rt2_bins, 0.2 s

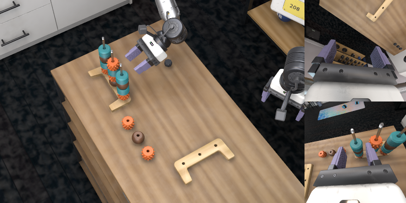R 517 -419 186, 83 -38 -42, -42 -91 0, 53. L 508 89 385, 0 0 -100, 0 -100 0, 94. Camera 1292 206 1516, -44 -31 -85, -58 81 0

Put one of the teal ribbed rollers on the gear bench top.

0 139 122 114 128 128 128 112 128 128 128 128 128 128 0
